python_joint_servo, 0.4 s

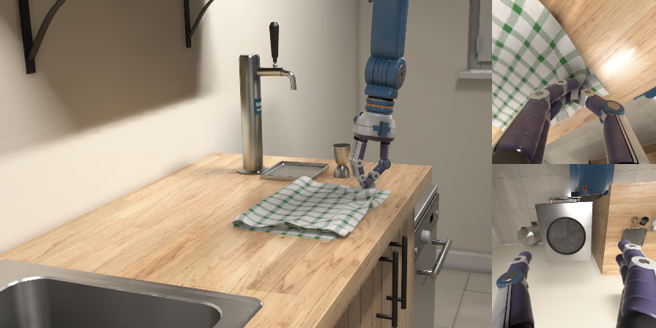R joints 164 1 84 -1 -79 -90, 533 -233 1334, 0 0 -100, 0 100 0, 126, tips 0 -75 146, 12 74 147, -12 74 147. L joints 134 15 128 -109 -17 138, 437 295 950, 14 13 -98, -73 -65 -19, 0, tips 0 7 146, 12 -1 147, -12 -4 148. Torso joints 838. Camera 76 1709 1340, 40 -88 -23, -91 -41 -4
right.servo_j([2.871, 0.022, 1.472, -0.022, -1.382, -1.575])
right.gripper.move(0.126)
right.move_thumb(0.000, -0.075, 0.146)
right.move_index(0.012, 0.074, 0.147)
right.move_middle(-0.012, 0.074, 0.147)
left.servo_j([2.343, 0.268, 2.237, -1.907, -0.295, 2.413])
left.gripper.move(0.000)
left.move_thumb(0.000, 0.007, 0.146)
left.move_index(0.012, -0.001, 0.147)
left.move_middle(-0.012, -0.004, 0.148)
torso.move(0.838)

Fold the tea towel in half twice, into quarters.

left.servo_j([2.332, 0.235, 2.249, -2.013, -0.295, 2.546])
left.move_thumb(0.000, -0.018, 0.132)
left.move_index(0.012, 0.017, 0.137)
left.move_middle(-0.012, 0.017, 0.137)
